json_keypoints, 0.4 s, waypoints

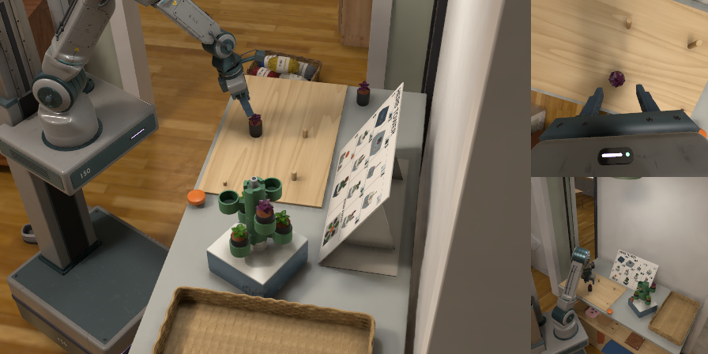R 392 357 127, 20 21 -96, 73 -68 0, 60. Camera 1448 -886 1399, -45 56 -69, 80 60 -3
{"arm": {"points": [367.9, 331.6, 242.2, 362.4, 384.3, 127.4, 420.8, 330.0, 127.4]}}

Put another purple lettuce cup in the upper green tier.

{"arm": {"points": [363.9, 336.5, 234.4, 358.2, 389.2, 119.6, 416.9, 335.2, 119.7]}}
